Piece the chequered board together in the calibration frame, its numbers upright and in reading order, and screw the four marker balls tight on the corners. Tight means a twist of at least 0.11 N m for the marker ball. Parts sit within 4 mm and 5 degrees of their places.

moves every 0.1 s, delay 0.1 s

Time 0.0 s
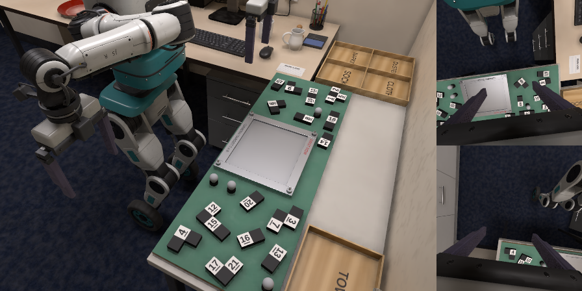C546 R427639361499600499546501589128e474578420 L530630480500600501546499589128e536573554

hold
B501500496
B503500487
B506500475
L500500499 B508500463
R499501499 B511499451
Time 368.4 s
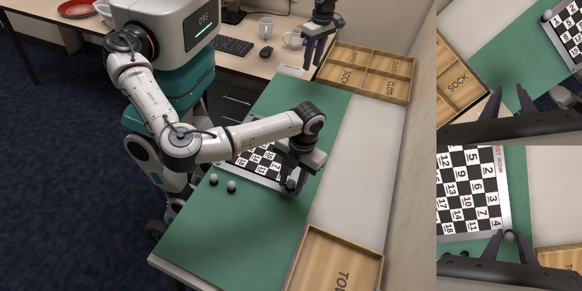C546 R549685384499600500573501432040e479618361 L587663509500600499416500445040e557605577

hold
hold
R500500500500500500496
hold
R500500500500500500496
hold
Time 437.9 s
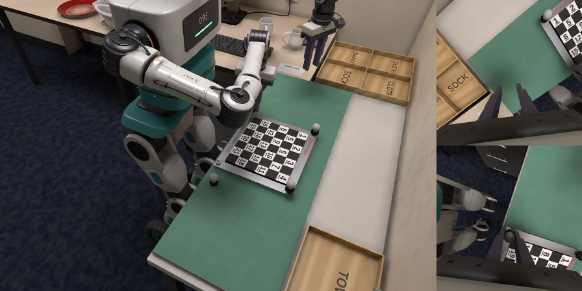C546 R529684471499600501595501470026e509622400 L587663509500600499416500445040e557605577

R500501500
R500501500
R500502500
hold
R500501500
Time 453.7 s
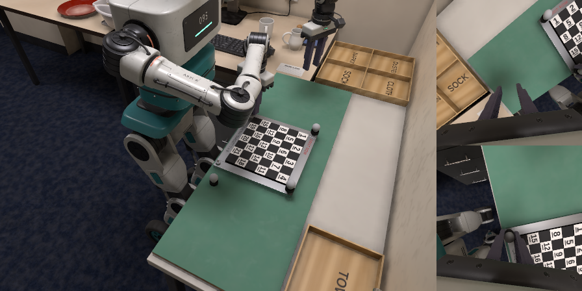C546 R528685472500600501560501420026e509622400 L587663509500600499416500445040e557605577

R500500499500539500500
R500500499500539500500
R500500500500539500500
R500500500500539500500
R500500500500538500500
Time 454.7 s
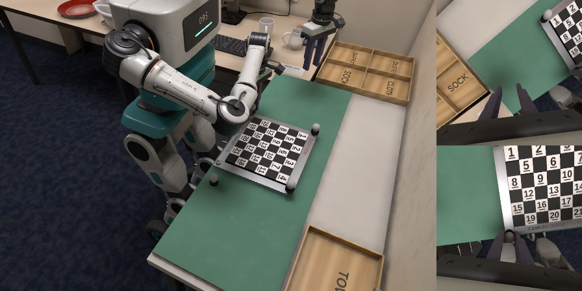C546 R529685473501600500421501439026e505632402 L587663509500600499416500445040e557605577

R500500500500539500500
R500500500500531500500
R500500500500516500500
hold
hold
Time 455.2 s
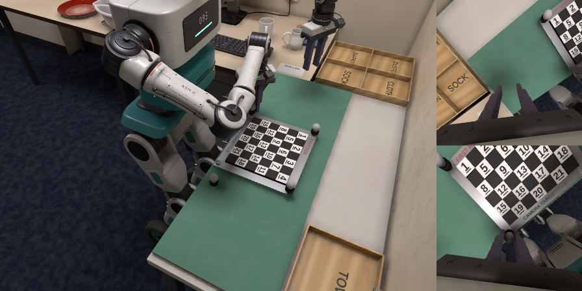C546 R529685473501600499402501479026e504636404 L587663509500600499416500445040e557605577

R500500500500500500515
hold
hold
hold
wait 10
R500500500500494500500
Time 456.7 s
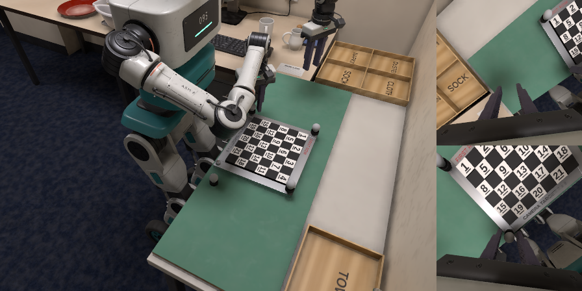C546 R529685473501600499402501479041e504636404 L587663509500600499416500445040e557605577

R500500500500482500500
R500500500500473500500
R500500500500470500500
R500500500500470500500
R500500500500470500500
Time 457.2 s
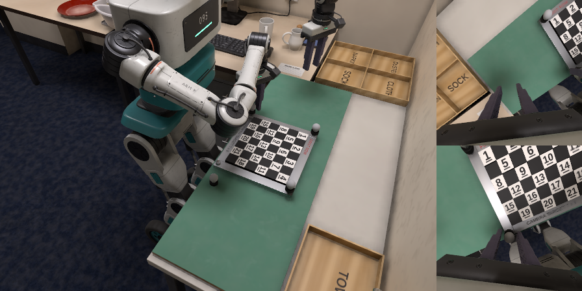C546 R529685473501600500419501441041e506632402 L587663509500600499416500445040e557605577

R500500500500470500500
R500500500500470500500
R499500500500470500500
R500499500500470500500
R500500500500470500500
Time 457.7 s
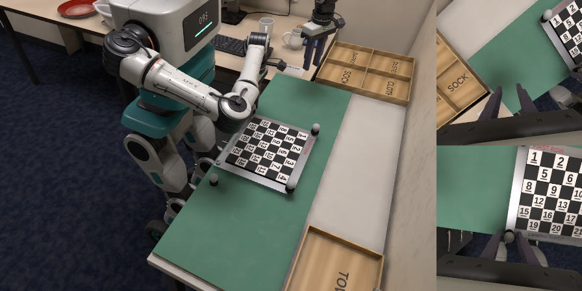C546 R528685472501600500464500407041e507627401 L587663509500600499416500445040e557605577

R500500500500470500500
R501500500500470500500
R500500500500470500500
R500500500500470500500
R500500501500470500500
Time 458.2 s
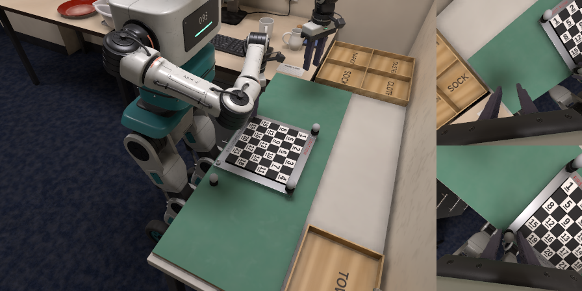C546 R528685472501600500522500402041e509623400 L587663509500600499416500445040e557605577

R500500500500470500500
R500500500500470501500
R500500500500470501500
R500500500500470500500
R500500500500470500500
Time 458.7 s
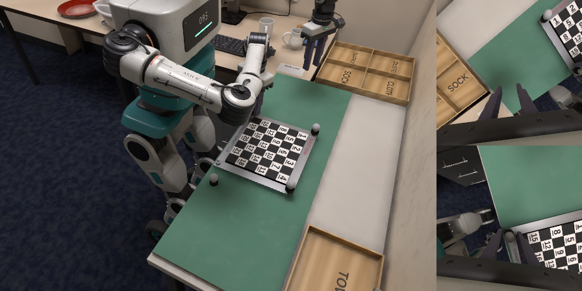C546 R528685471500600500568500426041e509620400 L587663509500600499416500445040e557605577

R500500500500470500500
R500500500500470500500
R500499500500470500500
R500500500500470500500
R500500500500470500500
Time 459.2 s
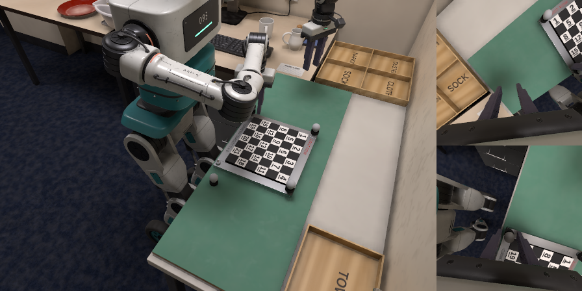C546 R529685471500600500597500475041e510616399 L587663509500600499416500445040e557605577

R500500500500470500500
R500500500500476500500
R500500500500488501500
hold
R501500501500500500500
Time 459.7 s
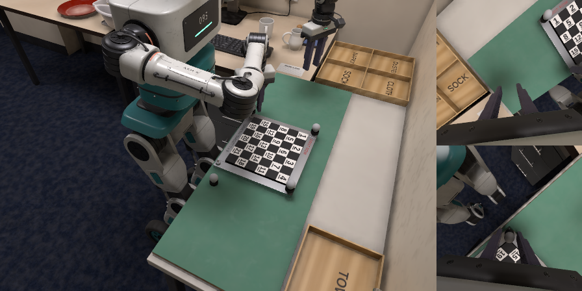C546 R529685471499600500598501521041e510614399 L587663509500600499416500445040e557605577

hold
R500500500
hold
hold
R500500500500500500496
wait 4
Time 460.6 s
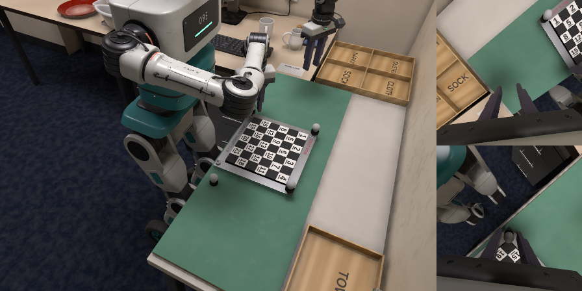C546 R529685471500600500598500521037e510614399 L587663509500600499416500445040e557605577

R500500500500500500496
hold
R500500500500500500496
hold
R500500500500500500496
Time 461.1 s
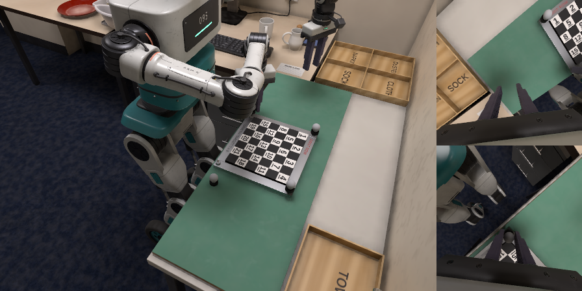C546 R529685471500600500598500521029e510614399 L587663509500600499416500445040e557605577

hold
R501500500500500500496
hold
hold
R500500500
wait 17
R500500500500508500500
R500500500500523500500
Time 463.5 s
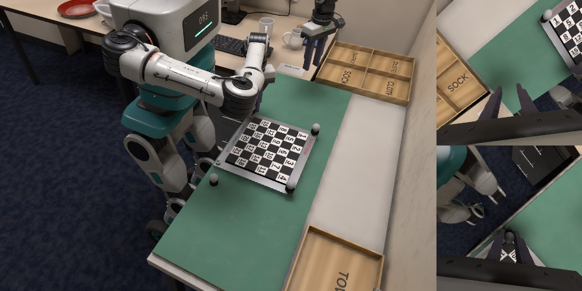C546 R529685471499600500598501521026e510614399 L587663509500600499416500445040e557605577

R500500500500535500500
R500500500500539500500
R500500500500539500500
R500500500500538499500
R500500500500538499500
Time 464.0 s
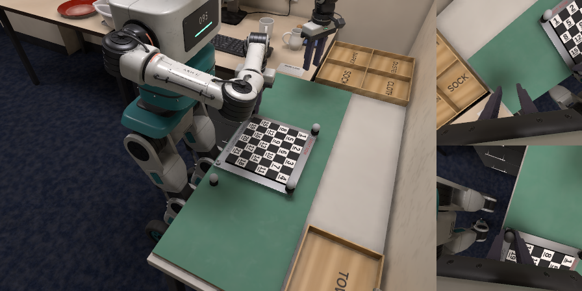C546 R528685471500600501589501454026e510617399 L587663509500600499416500445040e557605577

R500500500500539500500
R500500500500539500500
R500500500500539500500
R500500500500539500500
R500500500500539500500
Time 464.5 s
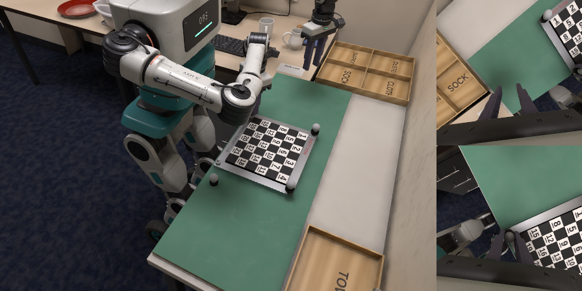C546 R528685472500600501541501409026e509620400 L587663509500600499416500445040e557605577

R500500500500539500500
R500500500500539500500
R500500500500539500500
R500500500500539500500
R500500500500539500500
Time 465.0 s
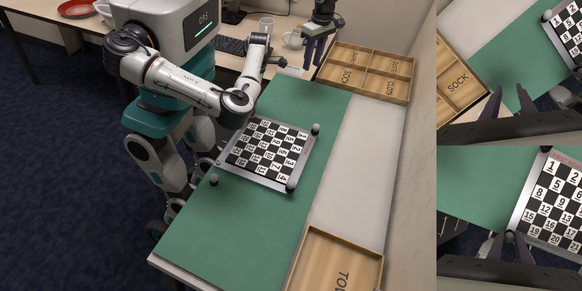C546 R529685472501600500461501408026e508625401 L587663509500600499416500445040e557605577

R500500500500539500500
R500500500500539500500
R500500500500539500500
R500500500500539500500
R500500500500531500500
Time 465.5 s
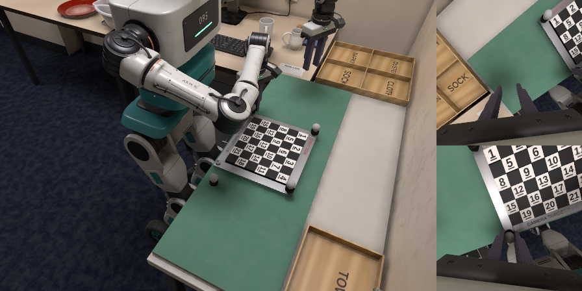C546 R529685473501600500412500452026e506629401 L587663509500600499416500445040e557605577

R500500500500515500500
R500500500500504500500
hold
hold
R500500500500500500515
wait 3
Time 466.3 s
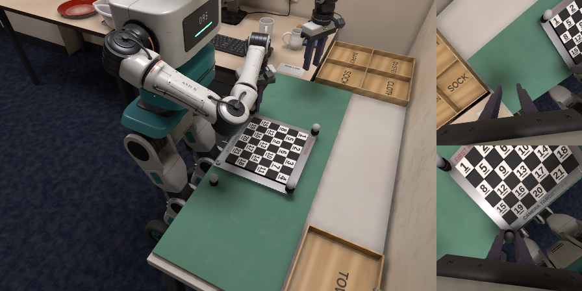C546 R529685473501600500402500480026e506631402 L587663509500600499416500445040e557605577

hold
hold
hold
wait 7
R500500500500494500500
R500500500500482500500
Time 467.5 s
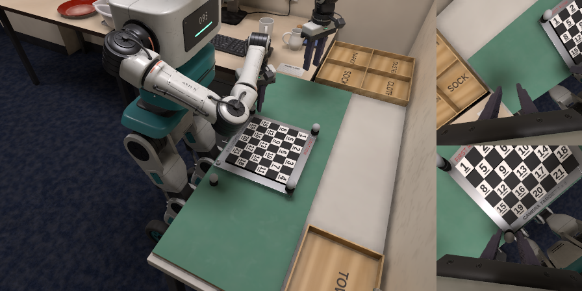C546 R529685473501600500403500476041e506631402 L587663509500600499416500445040e557605577

R500500500500473500500
R500500500500470500500
R500500500500470500500
R500500500500470500500
R500500500500470500500
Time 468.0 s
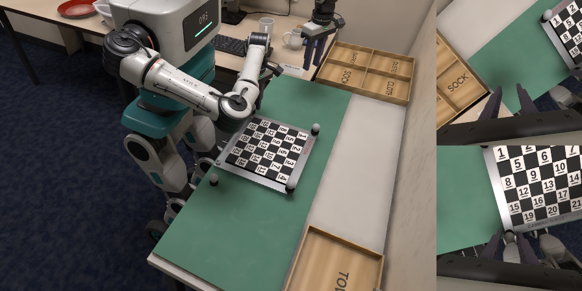C546 R529685473501600500430500428041e507627401 L587663509500600499416500445040e557605577

R500500500500470500500
R500500500500470500500
R500500500500470500500
R500500500500470500500
R500500500500470500500
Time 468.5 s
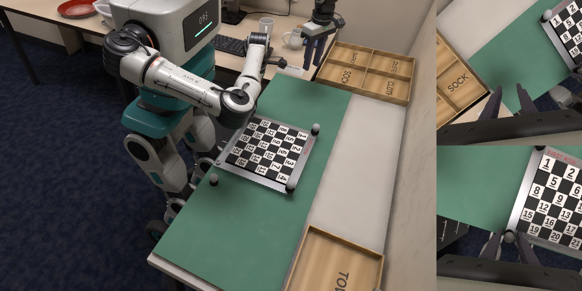C546 R528685472501600500475500403041e508623400 L587663509500600499416500445040e557605577

R500500500500470500500
R500500500500470500500
R500500501500470500500
R500499500500470500500
R500500500500470500500
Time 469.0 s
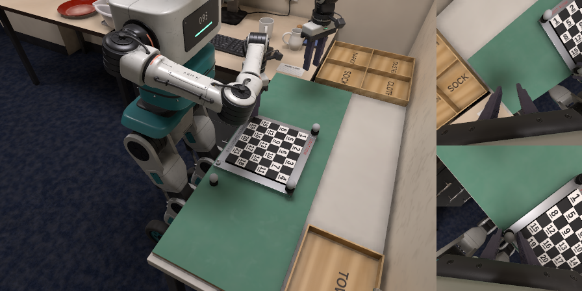C546 R528685472501600500533500405041e509620400 L587663509500600499416500445040e557605577

R500500500500470501500
R500500500500470501500
R500500500500470500500
R500500500500470500500
R500500500500470500500
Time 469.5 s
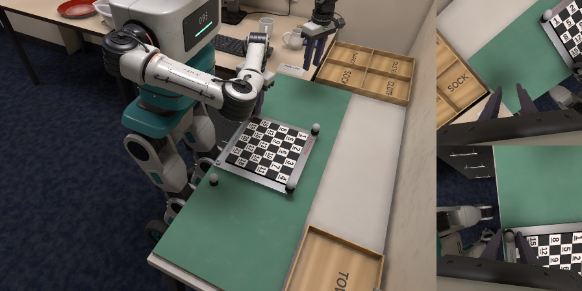C546 R528685471500600500583500444041e510616400 L587663509500600499416500445040e557605577

R500500500500470500500
R500500500500470500500
R500500500500470500500
R500500500500470500500
R500500500500470500500
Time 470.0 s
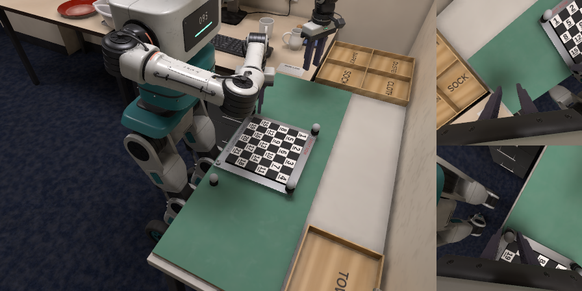C546 R529685471500600500600500498041e511613399 L587663509500600499416500445040e557605577

R500500500500476500500
R500500500500488501500
hold
R500500500500500500500
R500500500
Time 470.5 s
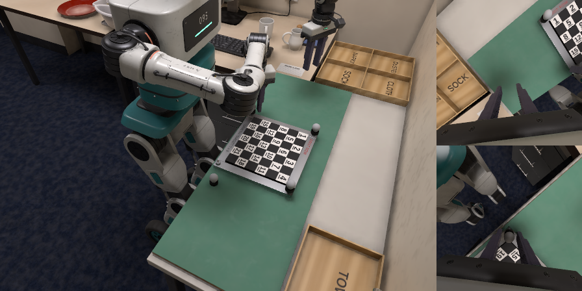C546 R529685471500600500598500521041e511612399 L587663509500600499416500445040e557605577

hold
hold
hold
R500500500500500500496
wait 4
R500500500500500500496
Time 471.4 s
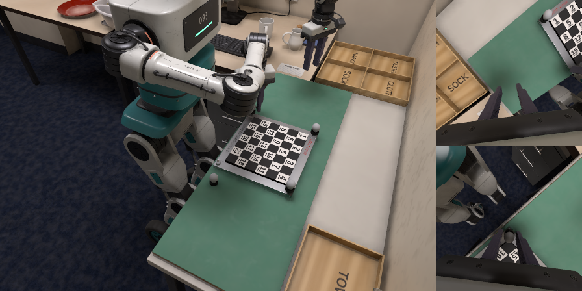C546 R529685471500600500598500520037e511612399 L587663509500600499416500445040e557605577

hold
R500500500500500500496
hold
R500500500500500500496
hold
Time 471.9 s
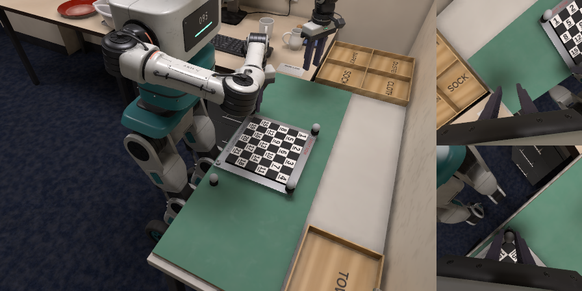C546 R529685471500600500598500520027e511612399 L587663509500600499416500445040e557605577

R500500500500500500496
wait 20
R500500500500507500500
R500500500500523500500
R500500500500535500500
R500500500500539500500
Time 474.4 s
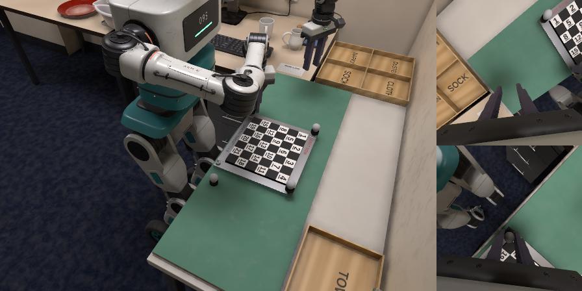C546 R529685471500600500600500497026e511613399 L587663509500600499416500445040e557605577

R500500500500539500500
R500500500500539500500
R500500500500539500500
R500500500500539499500
R500500500500539499500
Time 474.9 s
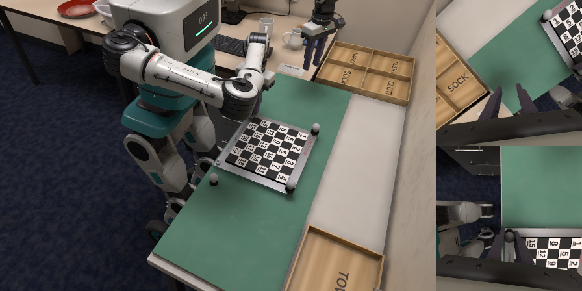C546 R528685471500600500571500430026e510616400 L587663509500600499416500445040e557605577

R500500500500539500500
R500500500500538500500
R500500500500538500500
R500500500500539500500
R500500500500539500500
